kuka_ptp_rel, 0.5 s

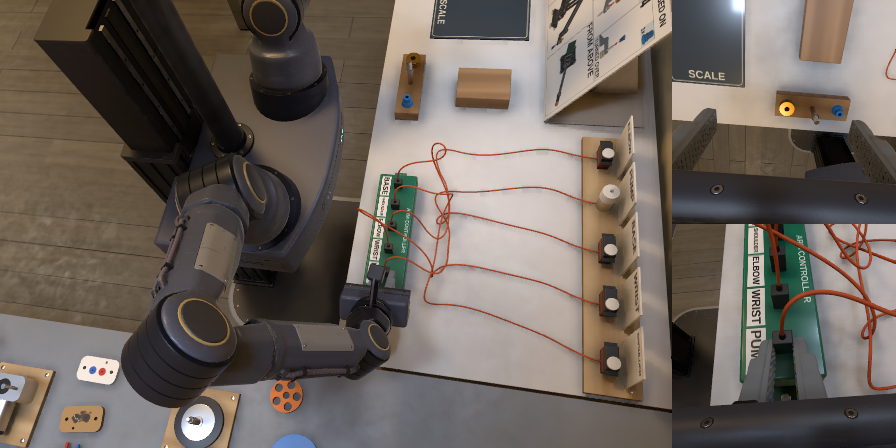R joints 63 38 28 122 8 41 -135, 302 -224 51, 0 74 -67, 100 0 0, 15. L joints 3 3 -1 104 -21 73 3, 378 304 281, 0 0 -100, 0 -100 0, 110. Torso joints 529. Base. Camera 421 -554 1009, -21 40 -89, 97 17 -15

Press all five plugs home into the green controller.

R: PTP_REL {A1 0.10, A2 -0.15, A3 0.02, A4 -0.05, A5 0.01, A6 0.21, A7 -0.06}
R: GRIP(36.6)
L: PTP_REL {A1 0.02, A2 -0.06, A3 -0.01, A4 0.12, A5 -0.01, A6 -0.08, A7 -0.01}
